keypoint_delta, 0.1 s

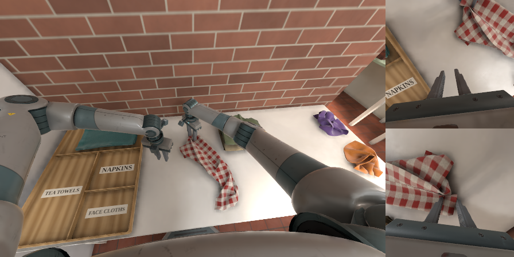R -2 762 551, 3 100 -4, -65 5 76, 42. L -156 664 342, 0 100 0, 97 0 -23, 31. Base. Head -7 51. Camera 1576, 0 78 63, 100 0 0

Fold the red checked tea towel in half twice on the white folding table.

R500502500496501505505500495 L500500500 B500500500
